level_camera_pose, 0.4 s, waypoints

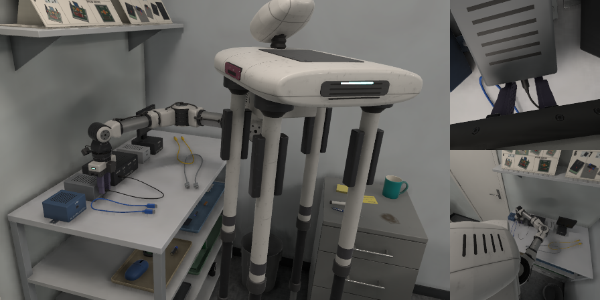R -429 644 1214, 0 100 0, 26 0 97, 28. Base. Camera 686, 2 36 93, 100 -4 0
R393661554500600500526500597028 B500500500

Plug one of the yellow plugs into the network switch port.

R394657553500600500526500597028
